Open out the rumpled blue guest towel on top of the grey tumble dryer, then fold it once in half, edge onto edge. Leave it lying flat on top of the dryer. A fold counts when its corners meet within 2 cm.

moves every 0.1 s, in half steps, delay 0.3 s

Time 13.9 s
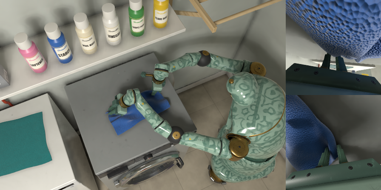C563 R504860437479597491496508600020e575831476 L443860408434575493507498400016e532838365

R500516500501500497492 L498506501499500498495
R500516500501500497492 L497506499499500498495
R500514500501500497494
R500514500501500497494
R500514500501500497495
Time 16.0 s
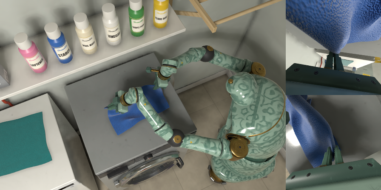C563 R507837434463593498487497599010e580816476 L446837405430571504505511401005e532828357

R517396483518492525500e526448473 L512396481516500515500
R515396484518492525500e527452469 L512392481515500518500
R513396484518494525500e529452463 L512394481513500518500e517456487
R512396487520494524500e531454458 L511394483513500518500
R514392486520494524500 L511392483514500520500
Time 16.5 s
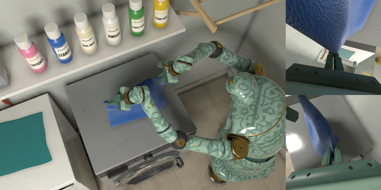C563 R512809429442581507482479596009e588801469 L449809400422561514502526403005e535818352

R513396484520494524500 L511396483514500520500
R512404487517494523500 L509406484512502519500
R507428491513496518500 L506430487509500514500
R505452496509498512500 L503454492506500511500
R504476499 L500478496
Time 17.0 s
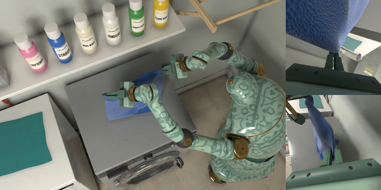C563 R515782425425565516483459590009e597790457 L452781396413545521496537407005e540807351

hold
R503498501501500502500
hold
hold
hold
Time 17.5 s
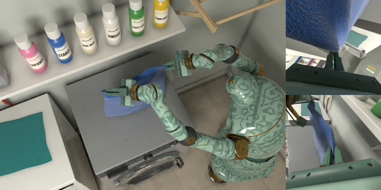C563 R516773424421558518485453587009e599788453 L453773395411539523494540409005e542805352

hold
R501500502
hold
hold
hold
